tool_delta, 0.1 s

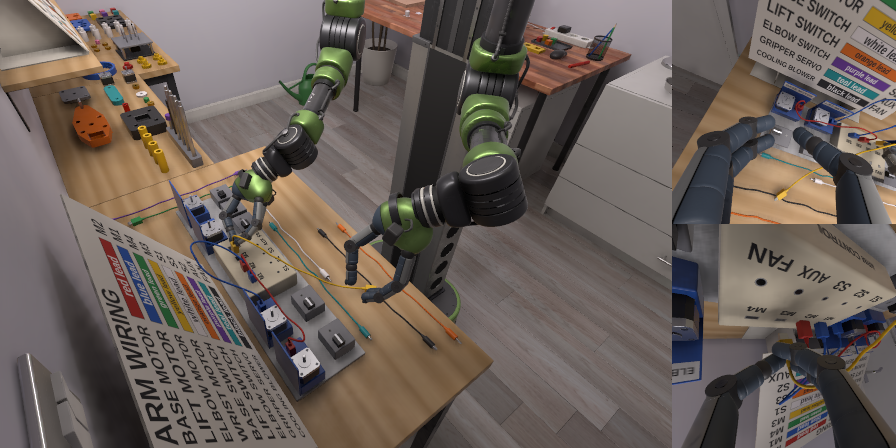R -201 601 574, -26 56 -79, 93 -7 -36, 0, tips 0 -6 142, 12 -4 143, -12 14 148. L 51 486 368, -49 81 -33, -76 -21 61, 19, tips 0 18 145, 12 -18 146, -12 -17 146. Base. Camera 1502, 1 70 72, 100 -2 0

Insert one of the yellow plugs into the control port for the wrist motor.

R507499506500500500500t500512494i500493496m500483492 L500500500500500500499t500501501i500500500m500500500 B500500500
